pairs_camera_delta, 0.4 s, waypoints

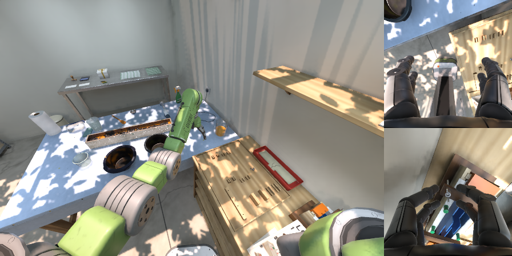R 788 514 465, 0 73 68, -62 54 -57, 32, tips 19 -24 147, 18 24 147, -18 25 146, -18 -25 146. L 1 47 758, 0 73 68, 100 -4 4, 126, tips 18 74 147, 18 -74 147, -18 -74 147, -18 74 147. Base. Camera 846, 0 -73 -68

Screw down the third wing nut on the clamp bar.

R: position x=+0 y=+0 z=+0 rotation rx=+0.0 ry=+0.1 rz=+0.1 grip=-15 thumb thumb_x=+0 thumb_y=+8 thumb_z=+0 index index_x=+0 index_y=-9 index_z=+0 middle middle_x=+0 middle_y=-7 middle_z=+0 ring ring_x=+0 ring_y=+7 ring_z=+0 | L: position x=+0 y=+0 z=+0 rotation rx=+0.1 ry=+0.0 rz=+0.0 | base forward=+0 left=+0 turn_left=+0.0
